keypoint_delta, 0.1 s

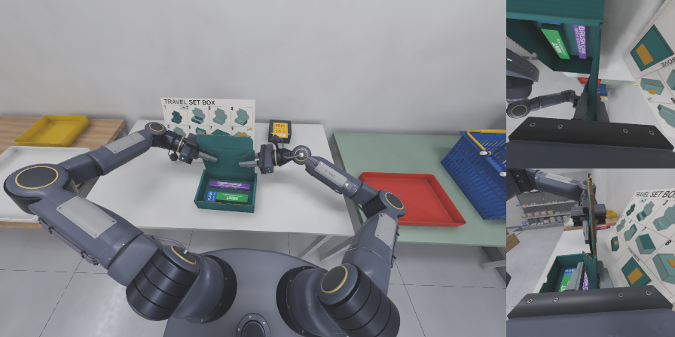R -40 546 440, -96 27 10, 10 0 99, 23. L -154 542 455, 88 47 -9, 10 0 100, 11. Base. Camera 710, 0 80 59, 100 0 0

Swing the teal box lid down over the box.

R500499504502501505500501495 L500500500499501495500501504
